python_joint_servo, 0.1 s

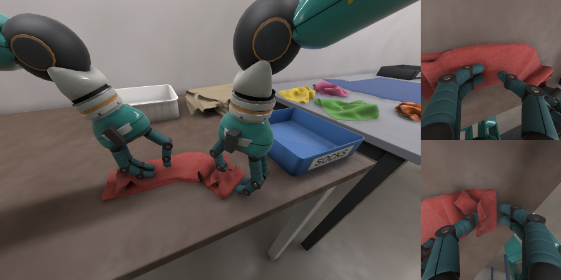R joints 99 32 -104 100 -92 56 30, 395 -9 24, 2 6 -100, -53 -85 -6, 29, tips 0 -24 145, 12 23 147, -12 23 147. L joints 66 67 -78 117 -106 53 -1, 404 163 26, 13 -31 -94, 37 -87 34, 24, tips 0 21 145, 12 -20 147, -12 -20 147. Torso joints 484. Base. Head 8 35. Camera 195 12 257, 81 11 -57, 14 -99 0
right.servo_j([1.721, 0.560, -1.814, 1.748, -1.602, 0.976, 0.518])
right.gripper.move(0.029)
right.move_thumb(0.000, -0.024, 0.145)
right.move_index(0.012, 0.023, 0.147)
right.move_middle(-0.012, 0.023, 0.147)
left.servo_j([1.160, 1.170, -1.358, 2.037, -1.847, 0.919, -0.013])
left.gripper.move(0.024)
left.move_thumb(0.000, 0.021, 0.145)
left.move_index(0.012, -0.020, 0.147)
left.move_middle(-0.012, -0.020, 0.147)
torso.move(0.484)
base.move(0.000, 0.000, 0.000)
head.move(0.139, 0.611)

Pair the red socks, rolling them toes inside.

right.servo_j([1.713, 0.565, -1.820, 1.755, -1.625, 0.960, 0.536])
right.gripper.move(0.028)
right.move_thumb(0.000, -0.022, 0.145)
right.move_index(0.012, 0.020, 0.146)
right.move_middle(-0.012, 0.022, 0.146)
left.servo_j([1.159, 1.169, -1.358, 2.036, -1.848, 0.917, -0.014])
left.gripper.move(0.025)
left.move_index(0.012, -0.022, 0.147)
left.move_middle(-0.012, -0.022, 0.147)
